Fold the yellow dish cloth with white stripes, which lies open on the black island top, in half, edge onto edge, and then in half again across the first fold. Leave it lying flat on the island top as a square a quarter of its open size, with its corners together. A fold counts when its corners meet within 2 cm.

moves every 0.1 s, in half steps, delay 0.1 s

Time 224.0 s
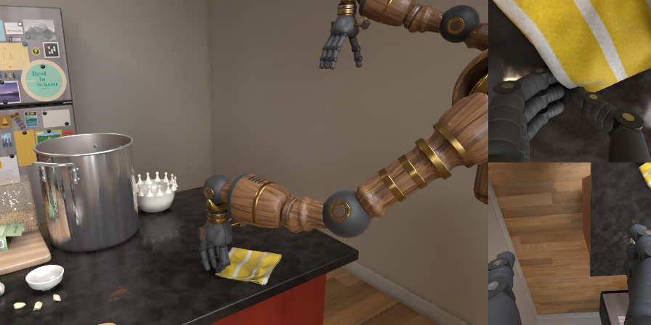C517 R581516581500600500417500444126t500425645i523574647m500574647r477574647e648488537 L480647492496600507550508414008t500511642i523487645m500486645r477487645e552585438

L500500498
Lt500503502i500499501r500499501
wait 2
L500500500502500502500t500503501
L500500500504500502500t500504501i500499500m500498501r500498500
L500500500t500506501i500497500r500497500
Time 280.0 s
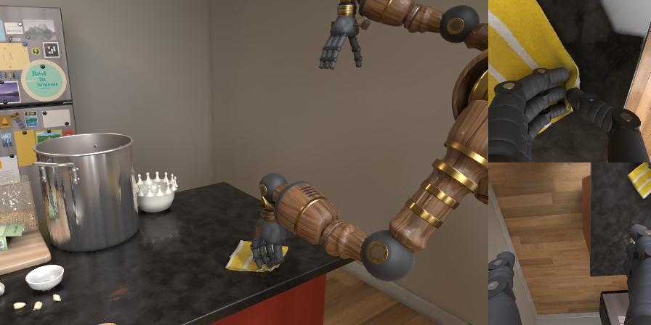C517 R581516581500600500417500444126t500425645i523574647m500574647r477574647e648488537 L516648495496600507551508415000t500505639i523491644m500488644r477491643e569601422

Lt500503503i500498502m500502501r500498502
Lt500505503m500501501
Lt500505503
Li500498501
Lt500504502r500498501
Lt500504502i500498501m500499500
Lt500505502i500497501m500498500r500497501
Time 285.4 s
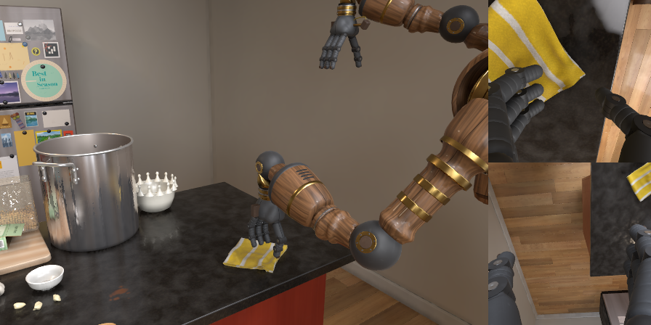C517 R580516581500600500417500444126t500425645i523574647m500574647r477574647e648488537 L516634495499600503545503411060t500540645i523461646m500462646r477462646e565598425

L503500490502534502500t500503500i500498500m500498500r500497500
L501500490502534502500r500498500
L501502490500534502500t500503500i500498500m500498500r500498500
L501502488500532502500
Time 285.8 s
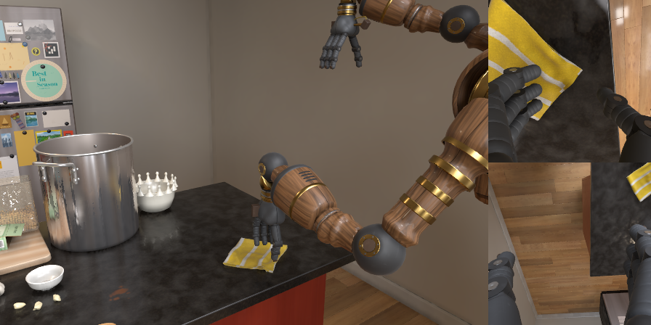C517 R581516581500600500417500444126t500425645i523574647m500574647r477574647e648488537 L516634493497600505520505402064t500542645i523460646m500460646r477459646e565597421

L503500488500532502500t500502500i500498500m500497500r500498500
L503500488498534502500i500498500
L503502488498534500500t500502500i500498500r500498500
L501502488500532500500i500498500r500498500
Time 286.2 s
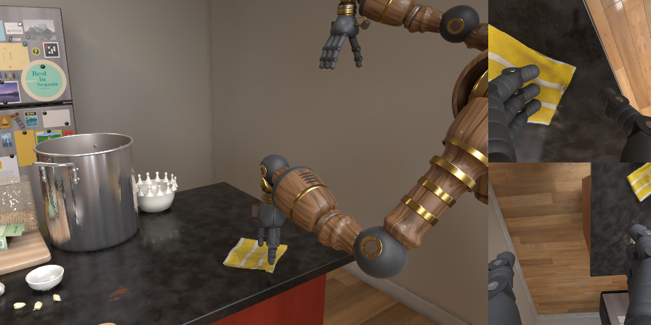C517 R581516581500600500417500444126t500425645i523574647m500574647r477574647e648488537 L517635490497600504494504400069t500544645i523458646m500457646r477458646e564597417

L501502490500532502500t500503500i500498500m500498500r500497500
L503504490500534502500i500498500
L503504488502534504500t500503500i500498500m500497500r500498500
L503502488503534506500i500498500
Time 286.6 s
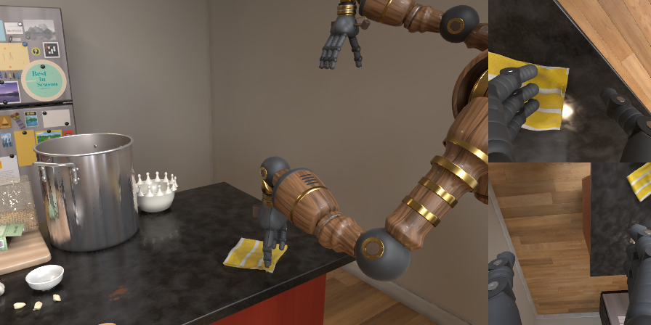C517 R580516581500600500417500444126t500425645i523574647m500574647r477574647e648488537 L517636488497600505469504405072t500546645i523456646m500456646r477455646e564596413

L503504488505534507500t500502500i500498500m500498500r500498500
L503504488507532509500i500498500
L501504488509532509500t500502500i500498500m500498500r500498500
L501504488511534509500i500498500r500498500
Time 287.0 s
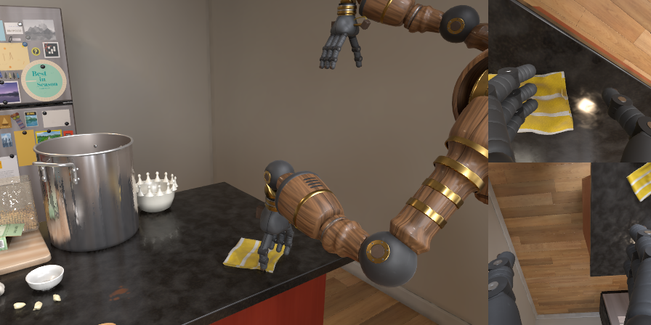C517 R581516581500600500417500444126t500425645i523574647m500574647r477574647e648488537 L518637486493599511446505416076t500548645i523454646m500454646r477454646e564594405

L503506488511534509500t500503500i500498500m500497500r500498500
L503506488511532509500t500502500i500498500r500498500
L501506488513532508500t500502500i500498500r500498500
L501504490511526505500
